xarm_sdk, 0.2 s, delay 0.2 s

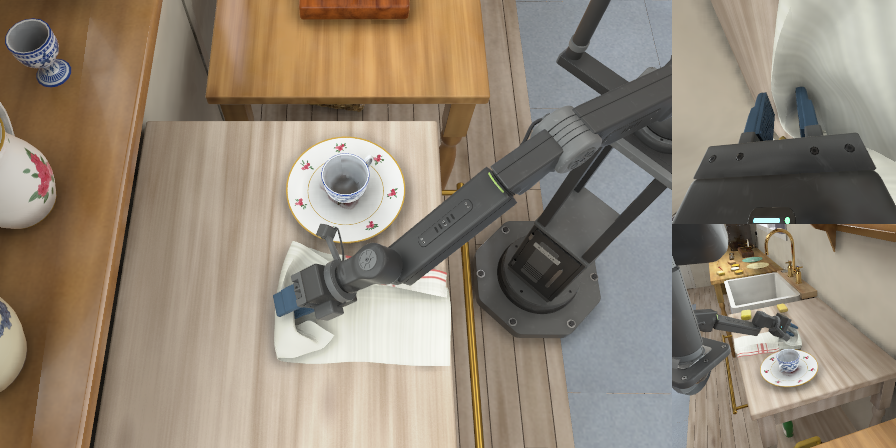R 728 -236 34, 69 -42 -59, -50 30 -81, 30. Camera 862 46 1039, -27 -30 -92, -72 70 -2
arm.set_servo_cartesian([728.3, -235.9, 34.1, -125.9, -0.1, -121.2])
arm.set_gripper_position(267)

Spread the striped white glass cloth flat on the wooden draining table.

arm.set_servo_cartesian([736.3, -242.5, 34.9, -123.2, -0.1, -118.3])
